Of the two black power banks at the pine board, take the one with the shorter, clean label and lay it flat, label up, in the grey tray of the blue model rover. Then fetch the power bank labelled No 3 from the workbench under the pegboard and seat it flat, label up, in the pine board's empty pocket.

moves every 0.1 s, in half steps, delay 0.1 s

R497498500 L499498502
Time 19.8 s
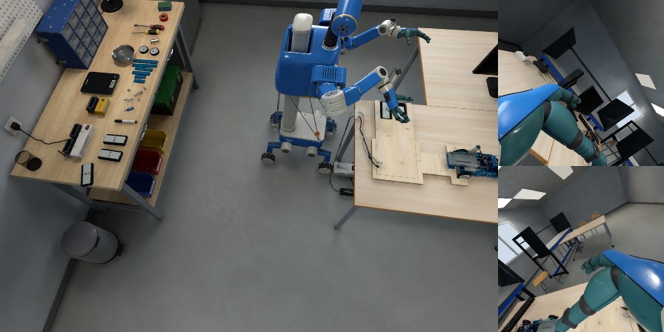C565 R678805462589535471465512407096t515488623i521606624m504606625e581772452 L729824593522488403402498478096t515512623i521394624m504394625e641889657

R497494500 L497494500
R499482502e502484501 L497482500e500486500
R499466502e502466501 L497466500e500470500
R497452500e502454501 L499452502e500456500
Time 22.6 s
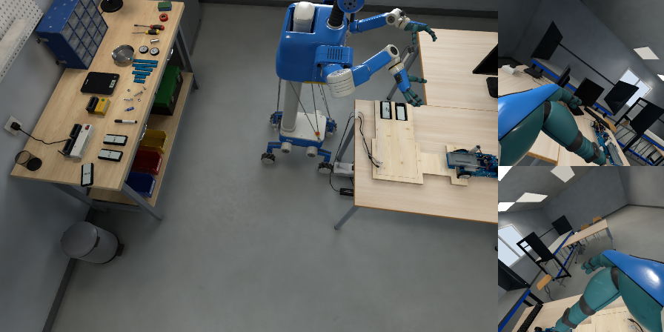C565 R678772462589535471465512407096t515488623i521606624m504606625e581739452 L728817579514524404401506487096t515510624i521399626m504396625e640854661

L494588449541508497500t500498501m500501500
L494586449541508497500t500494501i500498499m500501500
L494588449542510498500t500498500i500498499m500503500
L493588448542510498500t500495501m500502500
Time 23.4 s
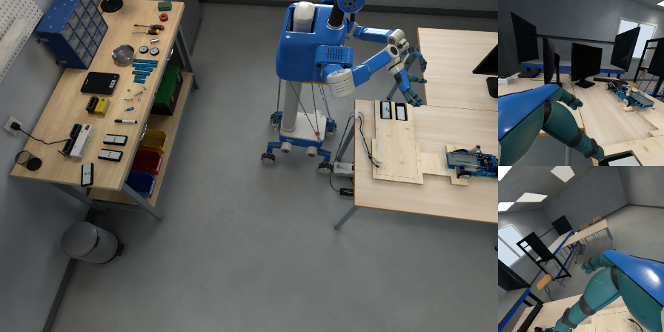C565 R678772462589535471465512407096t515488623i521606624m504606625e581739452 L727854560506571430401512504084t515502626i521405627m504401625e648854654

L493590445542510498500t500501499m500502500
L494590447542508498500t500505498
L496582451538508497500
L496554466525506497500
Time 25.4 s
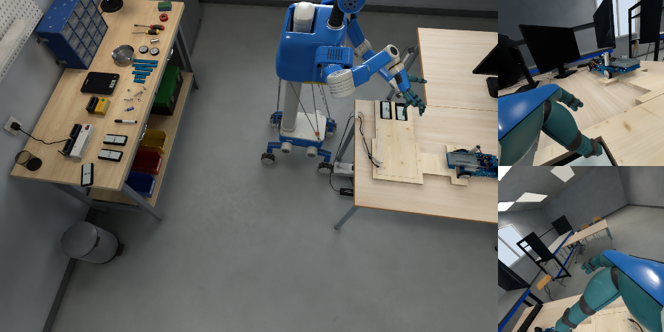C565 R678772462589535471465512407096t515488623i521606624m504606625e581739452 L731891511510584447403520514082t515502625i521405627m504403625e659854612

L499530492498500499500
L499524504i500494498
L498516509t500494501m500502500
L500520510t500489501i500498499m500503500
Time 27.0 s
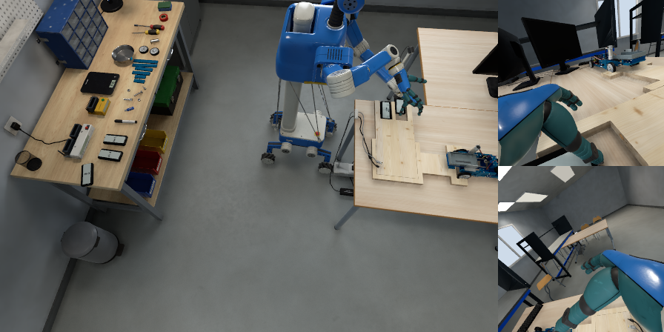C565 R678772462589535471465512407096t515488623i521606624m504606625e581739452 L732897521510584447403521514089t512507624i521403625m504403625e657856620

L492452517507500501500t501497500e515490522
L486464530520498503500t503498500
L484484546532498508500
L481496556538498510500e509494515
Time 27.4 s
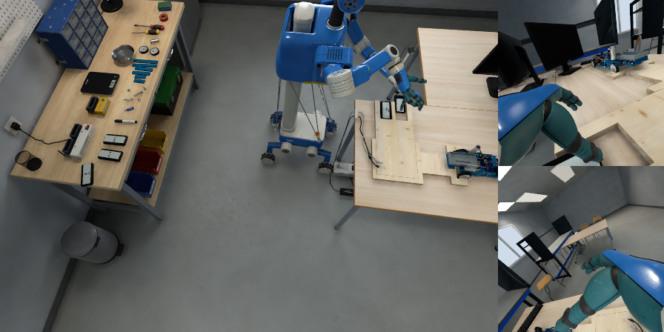C565 R678772462589535471465512407096t515488623i521606624m504606625e581739452 L730891527509590457403517515086t514504624i521403625m504403625e660854625

L483500560539496508500e508494512
L483502563539496508500
L483504560539496508500
L483504560539496508500
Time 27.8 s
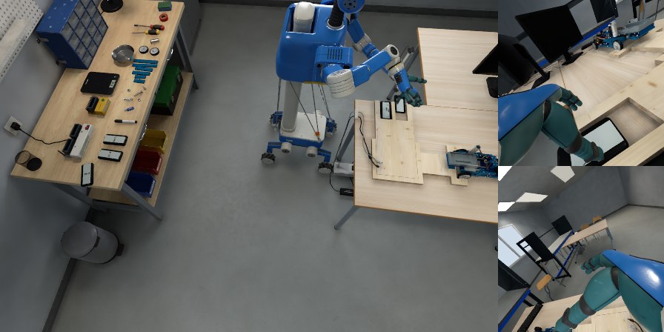C565 R678772462589535471465512407096t515488623i521606624m504606625e581739452 L727892538505597478402508516086t515504624i521403625m504403625e661853627

L486510553535496507500
L489520540526498506500
L493532522
L497540510506500502500
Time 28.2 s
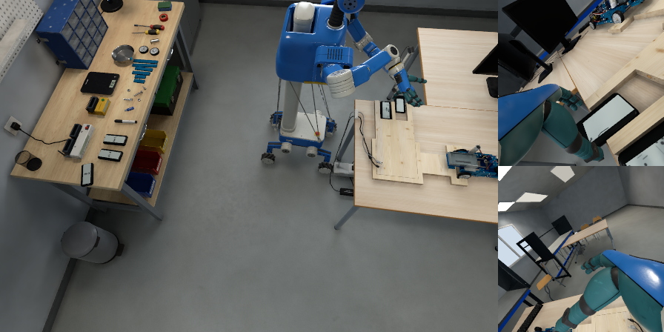C565 R678772462589535471465512407096t515488623i521606624m504606625e581739452 L725897548500600499401500515086t515504624i521403625m504403625e663852628

L498534503
L499518502500500500500
L499504502
L499498502
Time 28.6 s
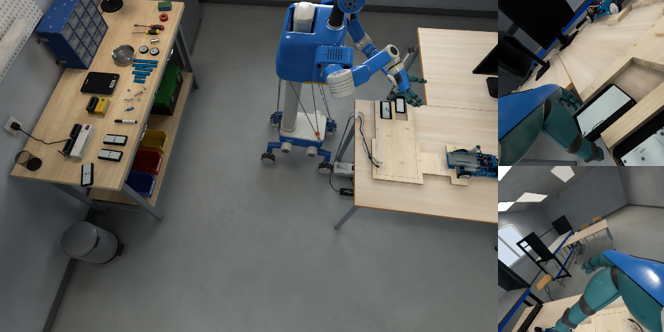C565 R678772462589535471465512407096t515488623i521606624m504606625e581739452 L725901548500600500401500515086t515504624i521403625m504403625e662853627

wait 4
L498494503
hold
hold
hold
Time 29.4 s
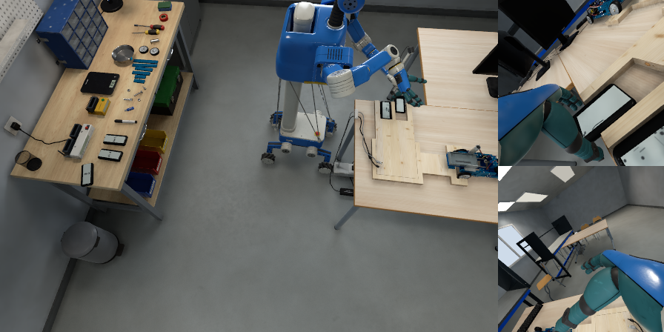C565 R678772462589535471465512407096t515488623i521606624m504606625e581739452 L724901548500600500401500515086t515504624i521403625m504403625e662853627

L496498502500502500500
L495498503500504500500t501493500i500506500m500505500
hold
Lt500493500i500506500m500505500
L497498500t500494500i500506500m500505500
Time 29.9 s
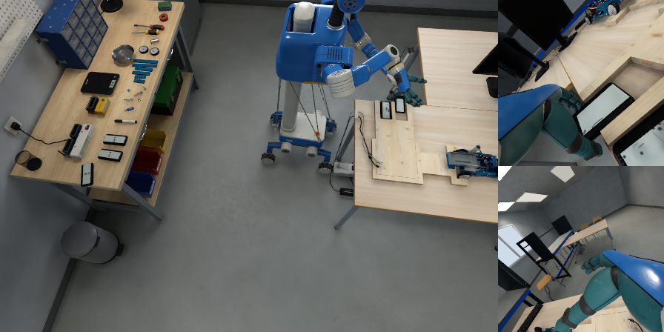C565 R678772462589535471465512407096t515488623i521606624m504606625e581739452 L724901548500600500401500517075t515498624i521408625m504407625e661853628

Lt500494500i500506500m500505500
Lt500494500i500506500m500505500
Lt500494500i500501500m500505500
Lt500495500m500505500
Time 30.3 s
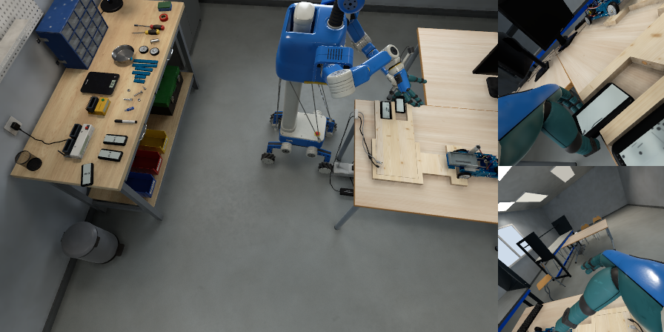C565 R678772462589535471465512407096t515488623i521606624m504606625e581739452 L724901548500600500401500517064t515492624i521413625m504413625e661853628

Lt500499500i500501500m499500500
Lt500488500i500510500m500503500
Lt501476497i500517499m500508499
Lt502467494i500523498m500512498
hold
Lt502467493i499523497m500512498
L499482502
L499454502
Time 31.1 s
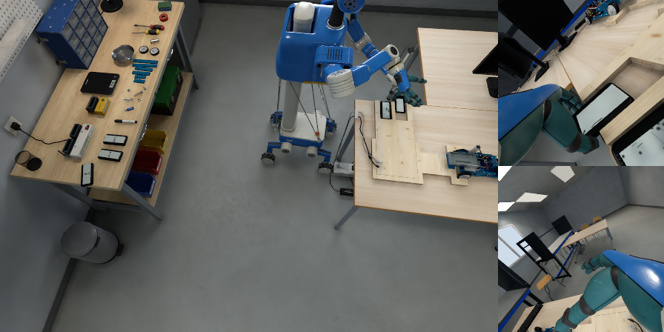C565 R678772462589535471465512407096t515488623i521606624m504606625e581739452 L723901548500600500401500517060t515489624i521415625m504414625e661853628

L498430503497498500500
L492420504490496500500e512490514
L483418509482492501500
L476418511472488503500
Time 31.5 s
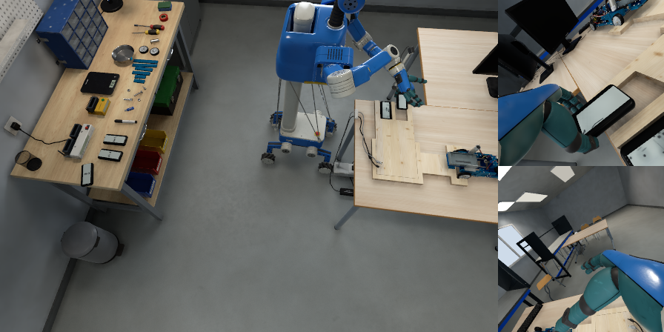C565 R678772462589535471465512407096t515488623i521606624m504606625e581739452 L722887548500600494401501514060t515489624i520415625m504414625e663852631

L469418513465484505500
L469418513461484504500
L474434513470486502500
L487464507483492502500
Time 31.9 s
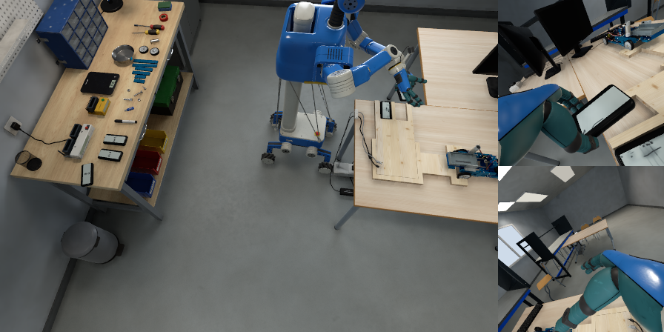C565 R678772462589535471465512407096t515488623i521606624m504606625e581739452 L717872550499596471400500504060t515489624i520415625m504414625e657855636

L496488502494498501500
L498496499
hold
B500499499
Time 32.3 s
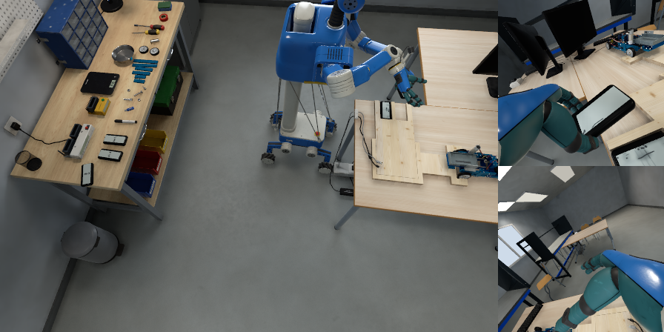C565 R678772462589535471465512407096t515488623i521606624m504606625e581739452 L716871550499595469400500503060t515489624i520415625m504414625e656855636

L498496503 B498494493
B494485482
B489474469
B485463456
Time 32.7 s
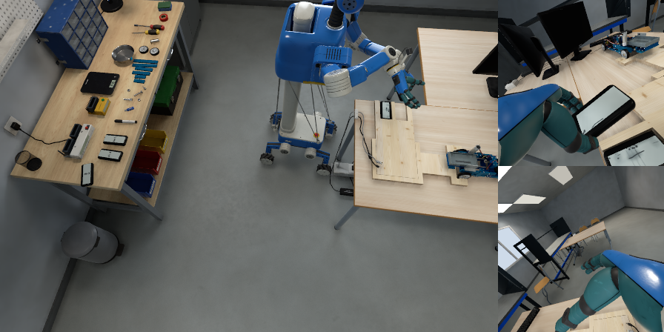C565 R670771455587535466461511409096t515488623i521606624m504606625e571739447 L712872540497595468400500508060t515489624i520415625m504414625e656855627

B481454445
B477448437
B474443429
B473439425
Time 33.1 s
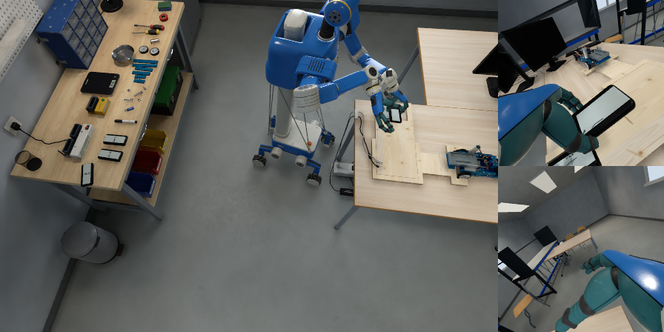C565 R632772420580535451445512418096t515488623i521606624m504606625e533741432 L689872496492595470403500526060t515489624i520415625m504414625e650855593

B473439425
B473441426
B474444430
B477449437
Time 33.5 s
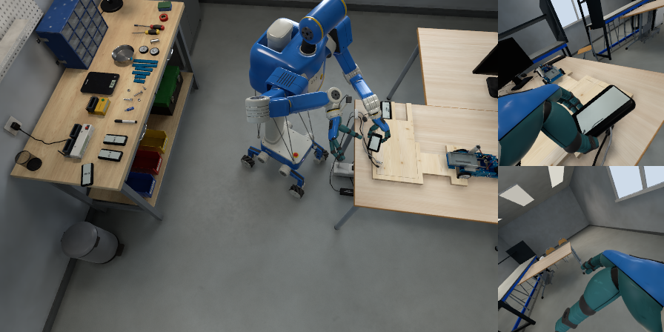C565 R578772391568535435428512431096t515488623i521606624m504606625e487740425 L651871453486595473411500546060t515489624i520415625m504414625e635855558

B481456446
B485465457
B490475469
B494485482
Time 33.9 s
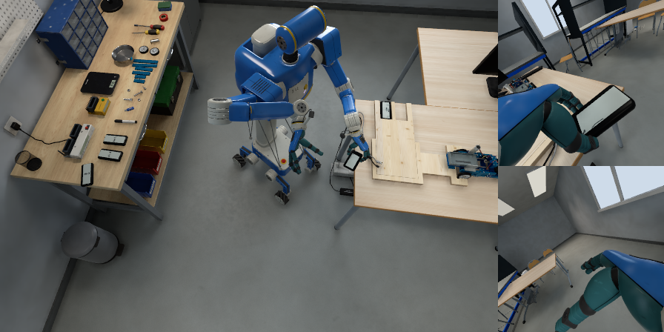C565 R543772380559535427420513441096t515488623i521606624m504606625e459738426 L624871432483595475418500558060t515489624i520415625m504414625e623855538

B500496491
B508503488
B518507477
B527509463
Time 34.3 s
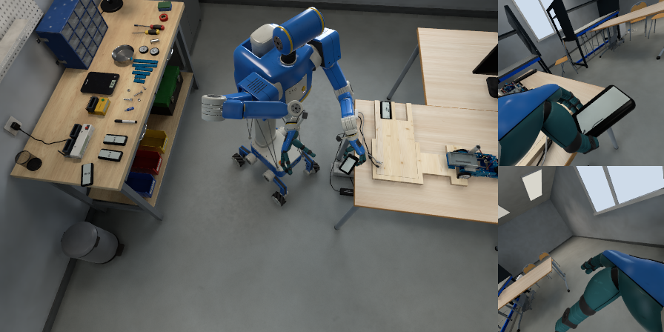C565 R540771379555534424417512445096t515488623i521606624m504606625e457737428 L623871427481595475421500561060t515489624i520415625m504414625e625855531

B536510451
B544512441
B550514432
B553515426
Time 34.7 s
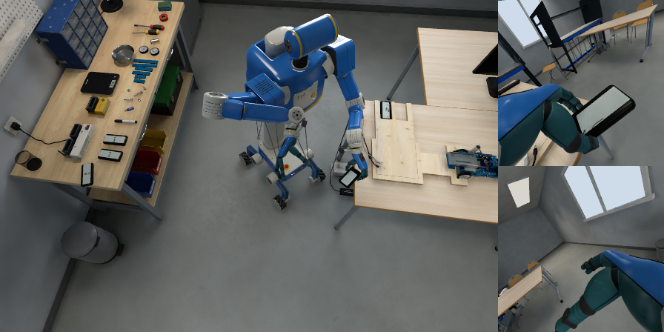C565 R530772368542535416409512460096t515488623i521606624m504606625e456739430 L620871401477595479432500574060t515489624i520415625m504414625e640855504

B555515424
B555516424
B552515428
B549514431
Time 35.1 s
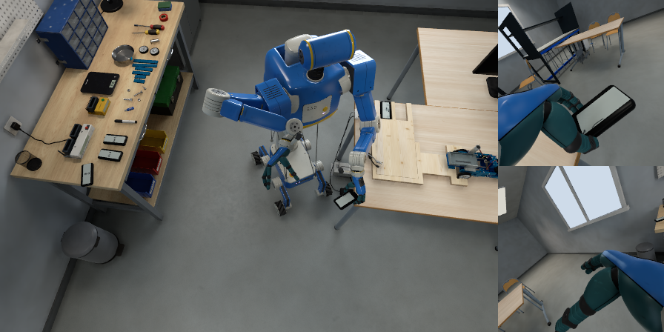C565 R518772359524535410403512478096t515488623i521606624m504606625e456739434 L612871374474595484448500585060t515489624i520415625m504414625e650855476

B544512439
B536511450
B527508462
B518506474
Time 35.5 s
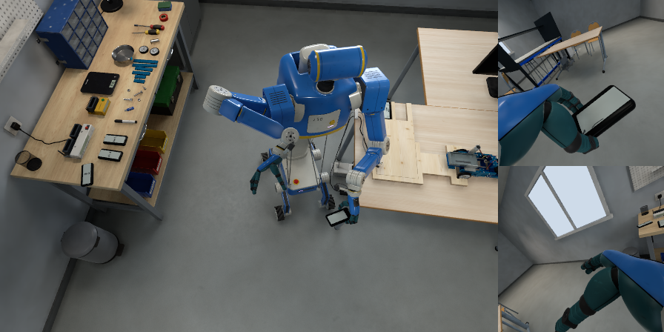C565 R505772352508535407401512496096t515488623i521606624m504606625e457740439 L600872350471595489464500593060t515489624i520415625m504414625e656855439

hold
hold
hold
hold
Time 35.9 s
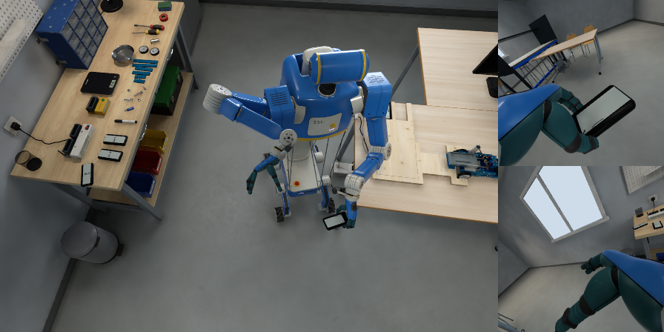C565 R503772352506535406401512498096t515488623i521606624m504606625e457740439 L598871349471595490466500594060t515489624i520415625m504414625e656855436

hold
hold
hold
hold
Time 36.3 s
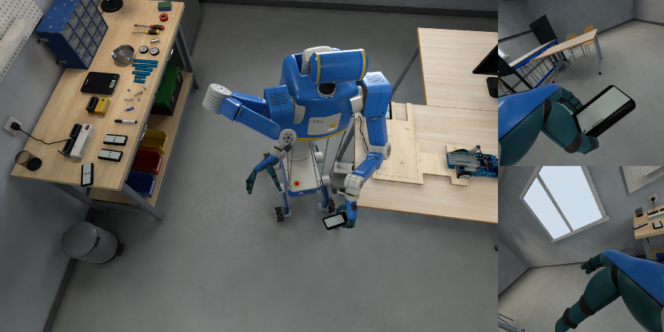C565 R502772352506535406401512498096t515488623i521606624m504606625e457739439 L598871348471595490466500594060t515489624i520415625m504414625e656855436

hold
L537490517500484500500
L573488530500468500500
L596486541500460500500
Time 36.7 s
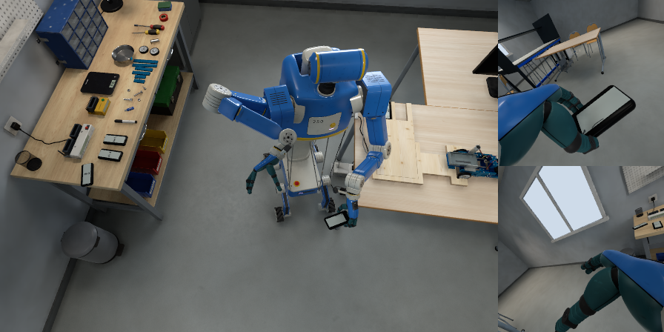C565 R502772352506535406401512498096t515488623i521606624m504606625e457739439 L604870351472595487457500590060t515489624i520415625m504414625e658856439

L597484542499460502500
L596484541499458502500e525506546
L596484541500458500500
L594484542501458498500
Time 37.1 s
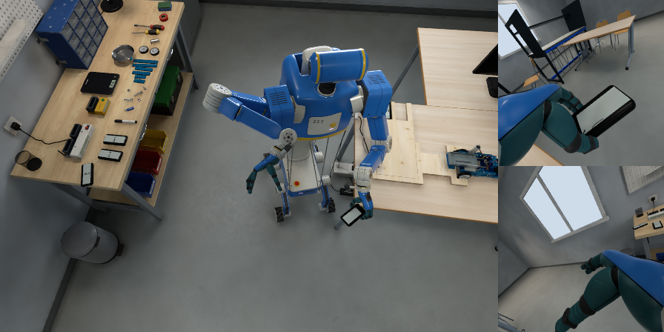C565 R503772353506535406401512498096t515488623i521606624m504606625e457739439 L623868358476595479434500575060t515489624i520415625m504414625e663858449

L594486542501458498500
L593486544500458500500
L593486544500458500500e518500538
L592486545500458500500e518498535
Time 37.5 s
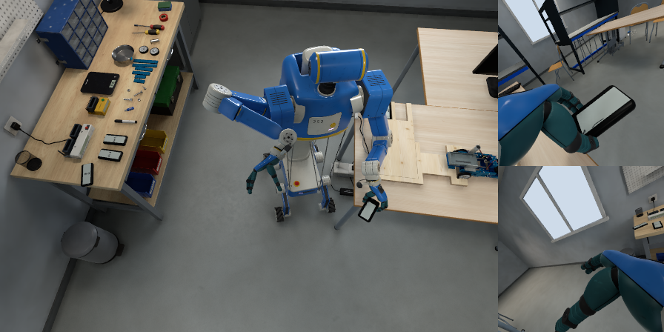C565 R503772352506535406401512498096t515488623i521606624m504606625e457739439 L641866366483595474416500554060t515489624i520415625m504414625e665859457

L593486544498458499500e515498532
L590486544500460500500e511500532
L591486547501460498500e510498529
L589486548501458498500e512498527
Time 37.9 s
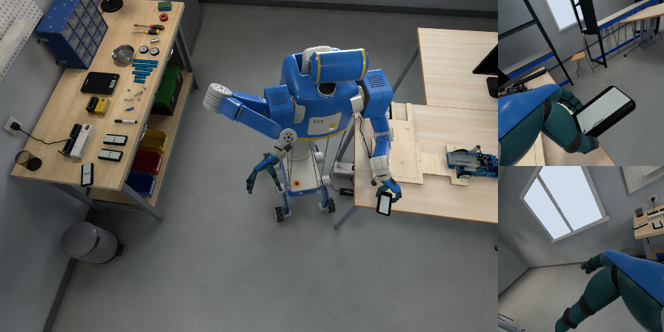C565 R503772352506535406401512498096t515488623i521606624m504606625e457739439 L657864373489595471405500533060t515489624i520415625m504414625e667859462

L589488548500458500500e510498526
L588486547500458500500e508498525
L588486547498458499500e501502521
L587486549500458497500e460520512
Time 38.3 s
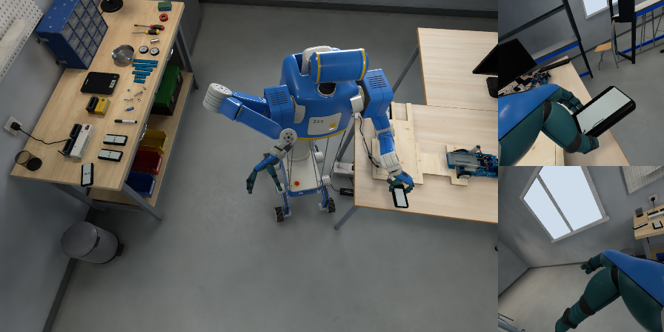C565 R503772352506535406401512498096t515488623i521606624m504606625e458739439 L674862382498595469400499505060t515489624i520415625m504414625e669858468

L585488550500458500500e427536498
L582488551502460501500e417534485
L582490551503458500500e430524475
L582490551503458500500e448514469
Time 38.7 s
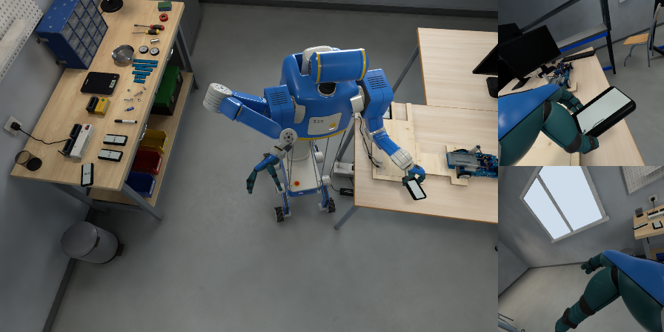C565 R503772352506535406401512498096t515488623i521606624m504606625e458739439 L693860393507595470404499474060t515489624i520415625m504414625e656864467

L582490551501458498500e466508465
L584490552500458500500e479502463
L582488551501460498500e490498461
L584488552503460500500e501492460
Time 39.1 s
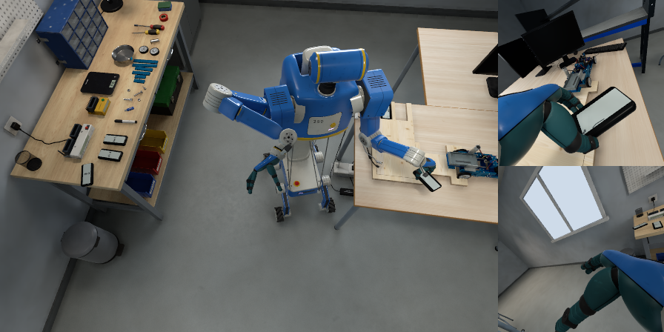C565 R503772352506535406401512498096t515488623i521606624m504606625e458739439 L708859402513596474413498451060t515489624i520415625m504414625e651865462

L583488553503460500500e511490460
L581490552500458500500e519488464
L582488555500458500500e523484462
L582488555501458498500e517480450
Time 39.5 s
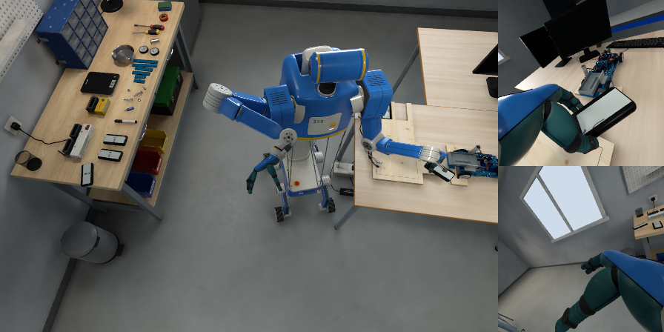C565 R503772352506535406401512498096t515488623i521606624m504606625e458739439 L726858414519596480432498426060t515489624i520415625m504414625e654862453

L582488555503460500500e513476436
L580490557503458500500e515472433
L579488555501460498500e522464431
L579488558501458498500e527456427
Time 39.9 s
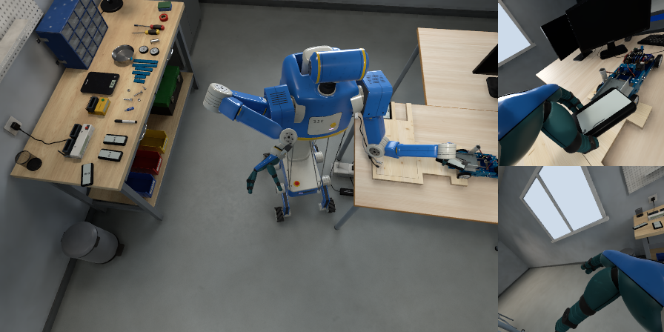C565 R503772352506535406401512498096t515488623i521606624m504606625e458739439 L742857425523596487455499411060t515489624i520415625m504414625e658857440

L579490558503460500500e533446424
L577490557503460500500e542438428
L573490553501462498500e550438448
L549490534501476498500e538458474
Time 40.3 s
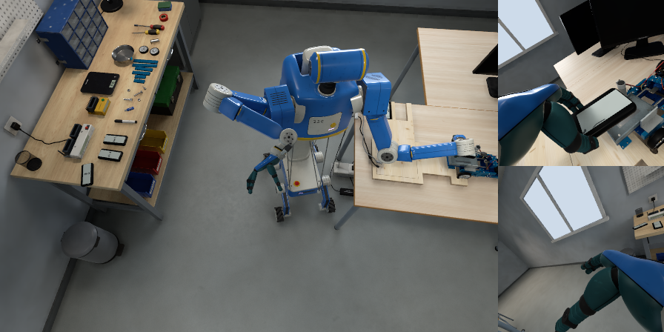C565 R503772352506535406401512498096t515488623i521606624m504606625e457739439 L757856436525597495481500402060t515489624i520415625m504414625e666846428

hold
L505492504501498498500
hold
L499494502500500497500
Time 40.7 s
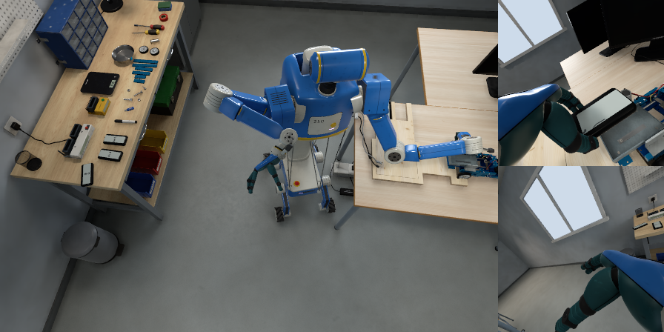C565 R503772353506535406401512498096t515488623i521606624m504606625e457739439 L760855438525597497486500401060t515489624i520415625m504414625e669843427

hold
hold
L522520492503500512500
L546546481504500527500
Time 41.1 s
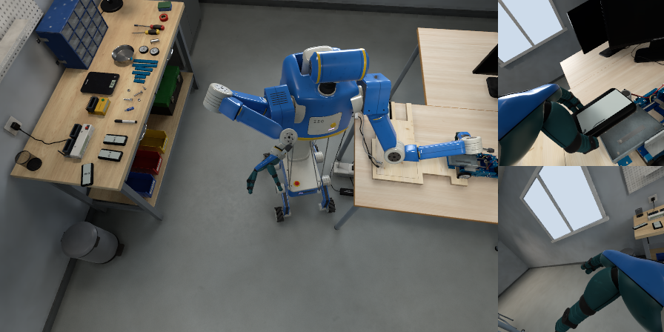C565 R503772353506535406401512498096t515488623i521606624m504606625e458739439 L761857438523597497486501401060t515489624i520415625m504414625e670842427

L556562478503500531500
L548562482503500525500
L530554491
L514540496499502504500
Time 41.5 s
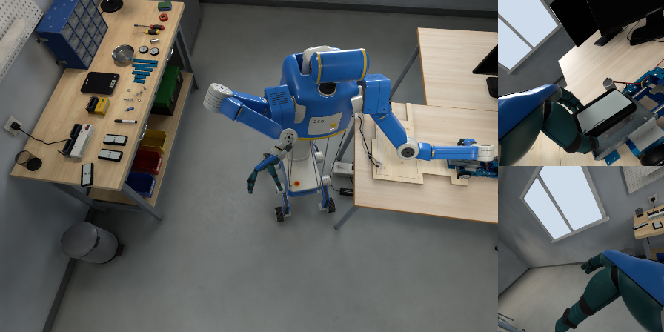C565 R504772352506535406401512498096t515488623i521606624m504606625e457739439 L770870434506600500486501401060t515489624i520415625m504414625e682833428

L503522500
hold
hold
hold
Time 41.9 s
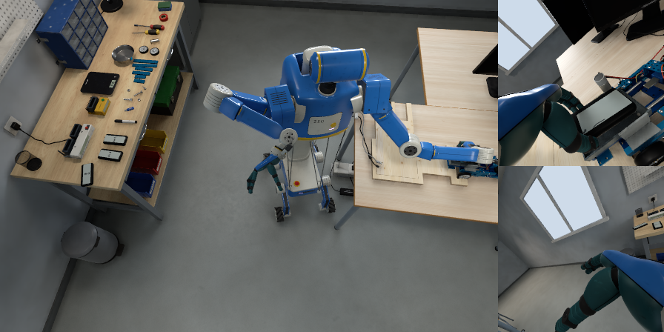C565 R503772353506535406401512498096t515488623i521606624m504606625e457739439 L771873434505600499485500401060t515489624i520415625m504414625e683833429

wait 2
L496494502
L494494501
hold
L496494502
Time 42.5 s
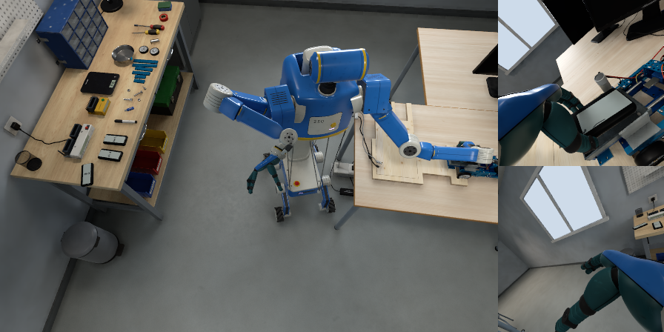C565 R503772352506535406401512498096t515488623i521606624m504606625e457739439 L771873434506600499485500401060t515489624i520415625m504414625e682833429

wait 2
L496502502
L497512500
L497518500501498498500
L497520500t502475496i500517498m501509499
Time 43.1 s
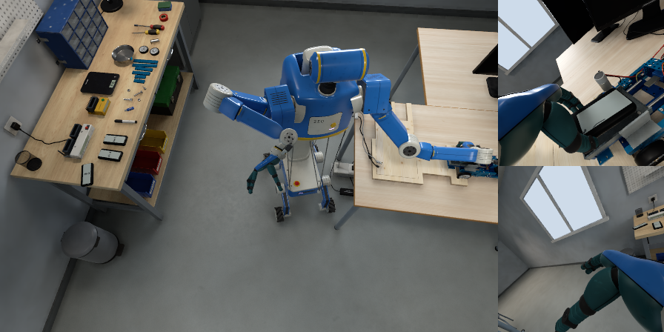C565 R503772353506535406401512498096t515488623i521606624m504606625e457739439 L770875434506600499485500401060t515489624i520415625m504414625e682833429

Lt500491500i500506500m500503500
L496502502t500501500i500499500m500499500
Lt500503500i500497500m500497500
Lt500504500i500494500m500495500
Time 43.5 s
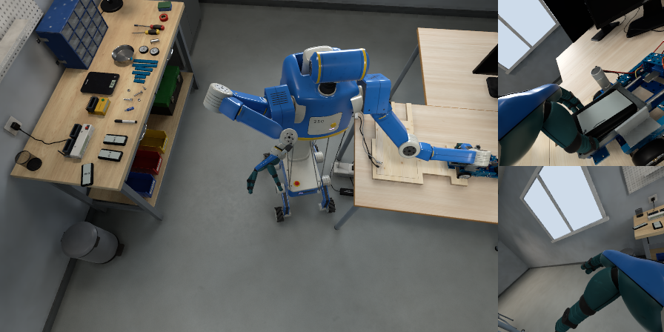C565 R503772352506535406401512498096t515488623i521606624m504606625e457739439 L770878434506600500486501401063t514492624i520414625m504413625e682834430

Lt501514499i500489500m500486500
Lt501512500i500491500m500490500
Lt500507500i500495500m500496500
L499498502t500501500
